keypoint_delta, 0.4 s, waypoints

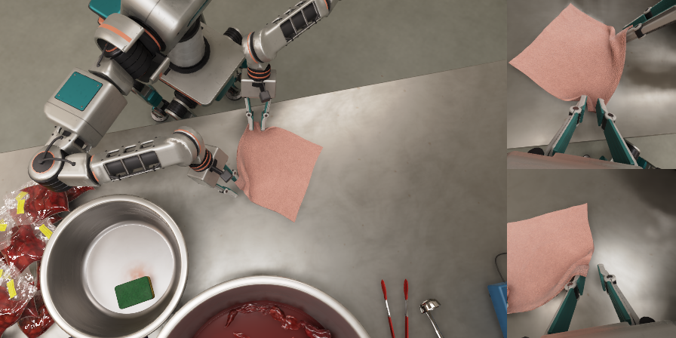R -54 1188 254, 44 88 -20, -40 -1 -92, 30. L 14 1190 453, -2 88 -48, -100 0 4, 23. Camera 1219, 0 97 25, 100 0 0

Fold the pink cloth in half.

R492496489502501512494501494 L512496501483501504517501502
